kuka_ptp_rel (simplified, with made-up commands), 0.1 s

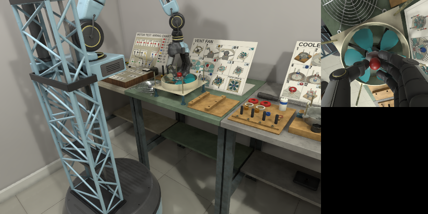R joints 12 28 -23 133 27 24 -29, 451 -246 931, -1 1 -100, 88 -48 -1, 26, tips 0 -25 175, 30 17 176, 0 25 178, -30 17 176. Torso joints 555. Camera -541 -923 1322, 68 58 -45, 61 -79 -8

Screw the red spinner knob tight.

PTP_REL {A1 -0.34, A2 0.12, A3 -0.39, A4 -0.01, A5 0.51, A6 0.10, A7 1.30}
GRIP(10.6)
SET_middle({middle_x 0.0, middle_y -1.0, middle_z -0.2})
